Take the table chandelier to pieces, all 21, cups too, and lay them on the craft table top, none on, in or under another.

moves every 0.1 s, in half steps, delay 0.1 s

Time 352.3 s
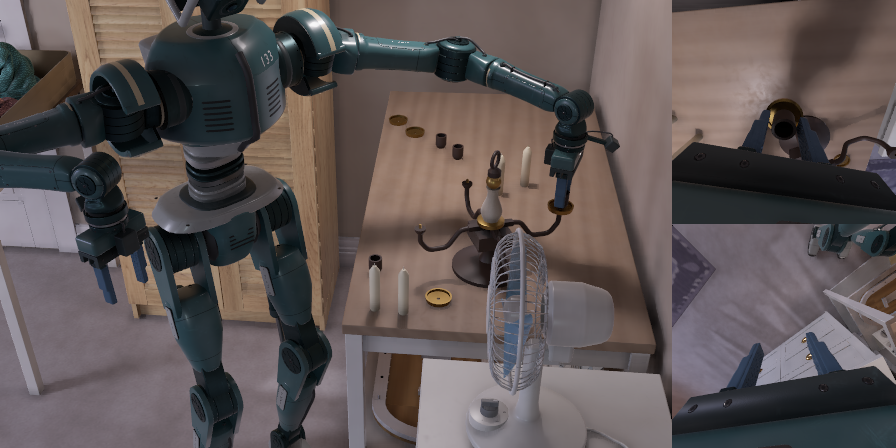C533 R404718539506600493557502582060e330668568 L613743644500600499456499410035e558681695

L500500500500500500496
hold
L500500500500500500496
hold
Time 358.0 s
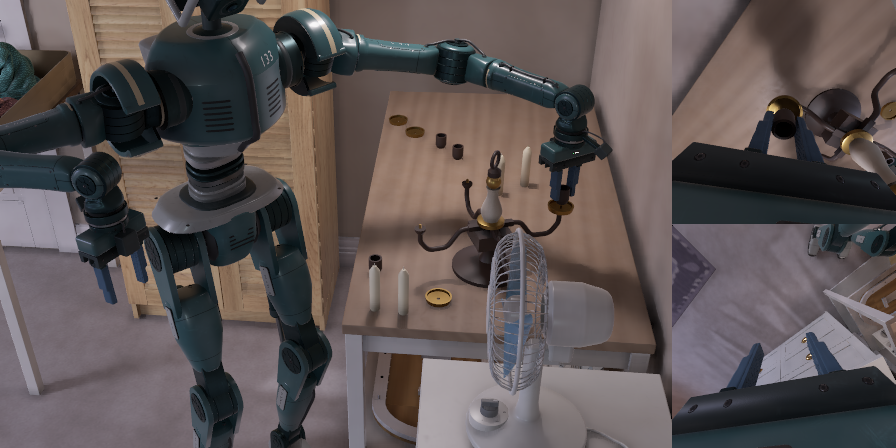C533 R404718539506600493557502582060e330668568 L614740644499600499409499459029e558683695

L501486502
L499480504500504500500
L498478509500506500500
L498478515500508500500
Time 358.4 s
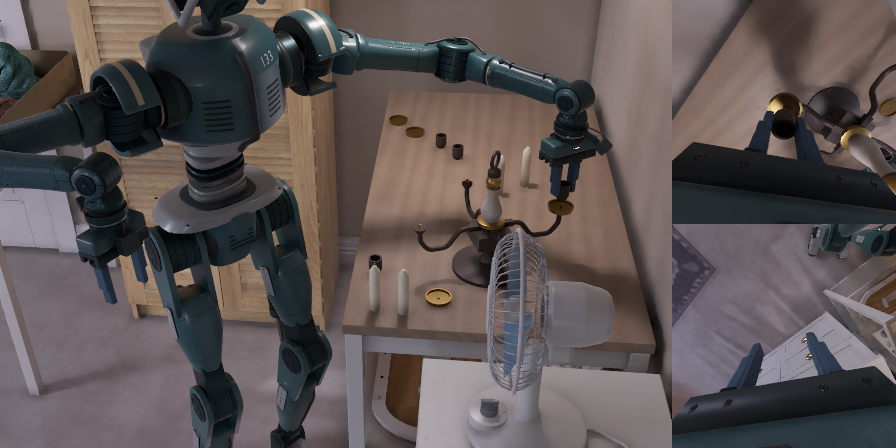C533 R404718539506600493557502582060e330668568 L613736645500600499408499461029e558682696

L496482522500512500500
L493488529500518500500
L492494538500522500500
L490498546500526500500
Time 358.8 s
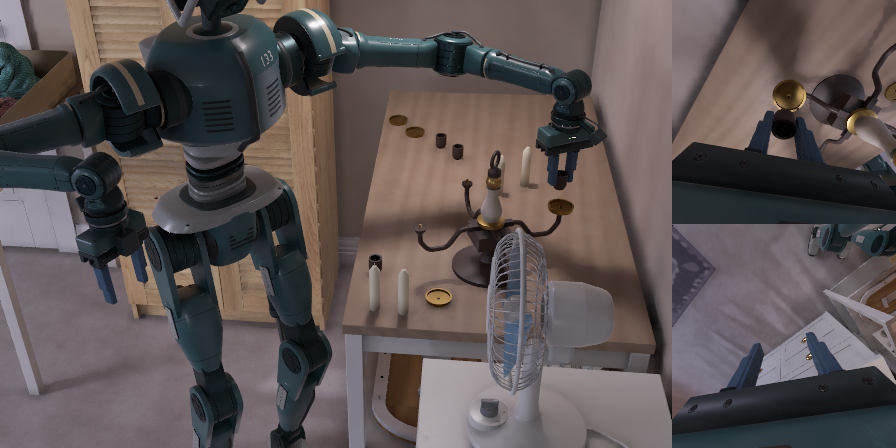C533 R404718539506600493557502582060e330668568 L612734651500600499404500473029e557680702

L489498551500530500500
L489498557501534502500
L487500559501534502500
L488502561500536500500
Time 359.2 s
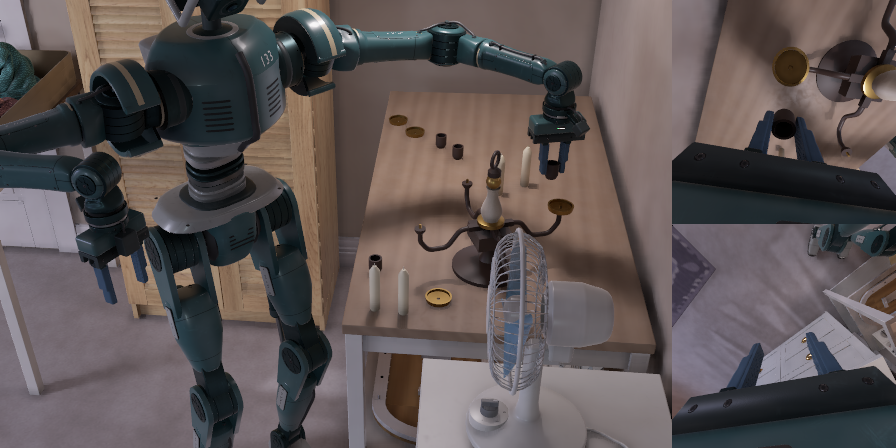C533 R404718539506600493557502582060e330668568 L610734662499600500400499496029e554678713

L490502561500536500500
L488502561500536500500
L486500562500536500500
L486500562500536500500
